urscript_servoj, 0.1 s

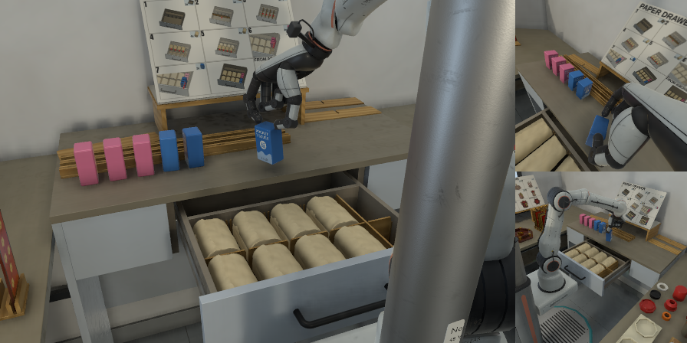R joints 14 9 101 21 62 -66, 620 11 242, -14 22 -96, 93 37 -4, 27, tips 23 34 155, 24 99 157, 9 64 90, -14 61 80, -31 60 72. Torso joints 390. Base. Camera -231 335 583, 85 -30 -44, -34 -94 -1
servoj([0.2359, 0.1532, 1.7694, 0.3734, 1.0877, -1.1453])
rq_move(205)
set_thumb([0.023, 0.034, 0.155])
set_index([0.024, 0.099, 0.157])
set_middle([0.009, 0.064, 0.090])
set_ring([-0.014, 0.061, 0.080])
set_little([-0.031, 0.060, 0.072])
set_torso([0.390])
set_base([0.000, 0.000, 0.0000])

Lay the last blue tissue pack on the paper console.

servoj([0.1540, 0.1830, 1.7381, 0.3710, 0.9156, -0.8701])
rq_move(234)
set_thumb([0.023, 0.040, 0.153])
set_index([0.024, 0.093, 0.155])
set_base([0.000, 0.000, 0.0001])
